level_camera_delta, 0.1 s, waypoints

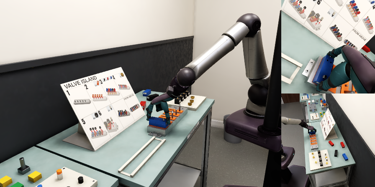R 71 406 913, -3 100 -3, -86 -1 50, 85, tips 15 -4 125, 23 98 127, 6 95 126, -10 43 56, -22 42 51. Base. Camera 472, -1 29 96, 100 3 0

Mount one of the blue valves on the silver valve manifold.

R500468505501500499499t500499500i500500500m500502500r500499500l501499501 B501500500
